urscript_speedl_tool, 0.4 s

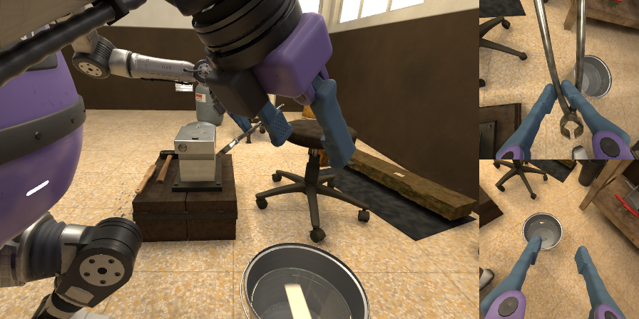R 71 80 246, 51 75 42, 64 0 -77, 60. L 33 216 734, 63 74 -24, 17 -43 -89, 10. Camera 548, 1 39 92, 100 -3 0

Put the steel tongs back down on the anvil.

speedl(in_tool([0.000, 0.000, 0.000, 0.00, 0.00, 0.00]), a=5) # right
rq_move(103) # right
speedl(in_tool([-0.014, -0.196, -0.127, 0.39, -0.38, -0.16]), a=5) # left
rq_move(254) # left
